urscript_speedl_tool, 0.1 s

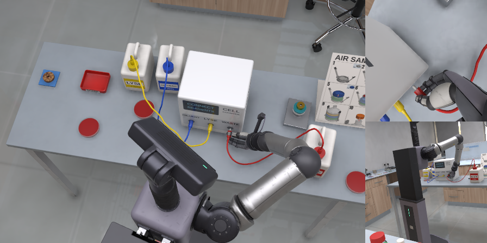R 90 1615 686, -87 29 41, 32 95 2, 10, tips 13 28 105, 18 51 106, 3 50 105, -10 45 102. Base. Camera 2538, -5 91 42, 100 6 0

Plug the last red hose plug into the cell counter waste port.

speedl(in_tool([-0.056, -0.005, -0.010, 0.00, 0.00, 0.00]), a=5)
rq_move(255)
set_thumb([-0.009, -0.030, 0.010])
set_index([0.001, 0.020, 0.010])
set_middle([0.000, 0.010, 0.000])
set_ring([0.000, 0.000, 0.000])
set_base([0.000, 0.000, 0.00])
